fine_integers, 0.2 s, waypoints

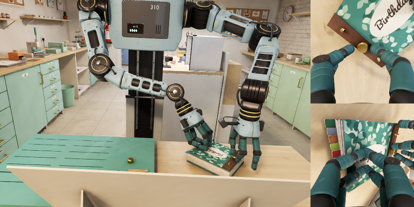R 385 240 47, 39 51 -77, 47 61 64, 0, tips 18 0 127, 19 7 132, -19 8 133, -19 1 128. L 459 343 60, 0 0 -100, -100 0 0, 26, tips 19 21 131, 19 -21 131, -19 -56 131, -19 56 131. Base. Camera 1062 40 441, -94 2 -33, 0 100 4
38466,23969,4656,8897,26164,9436,0,1824,-24,12697,1857,729,13243,-1857,841,13290,-1857,64,12784,45857,34251,5996,22172,-22251,-62,2633,1889,2147,13136,1857,-2107,13111,-1857,-5603,13118,-1857,5556,13107,0,0,0

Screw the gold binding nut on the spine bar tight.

38524,23919,4409,8916,26174,9400,21,1836,1603,11724,1857,-2915,10516,-1857,-2935,10464,-1857,2777,10764,45195,34060,6081,26017,-17567,-58,2613,1918,2225,13059,1857,-2096,13116,-1857,-5595,13150,-1857,5506,13116,8,11,2
